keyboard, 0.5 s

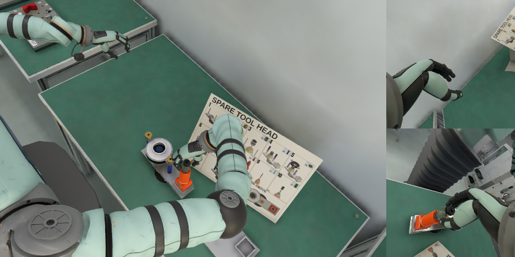R 65 865 439, -1 100 1, -100 -1 -5, 30, tips 13 18 104, 20 61 105, 5 61 105. L -173 759 798, 43 90 11, -79 43 -44, 34, tips 13 -16 105, 20 -62 106, 5 -62 105. Base. Camera 1080, 8 83 55, 100 -10 0

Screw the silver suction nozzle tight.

R> a1 w1 q56 L> a1 x1
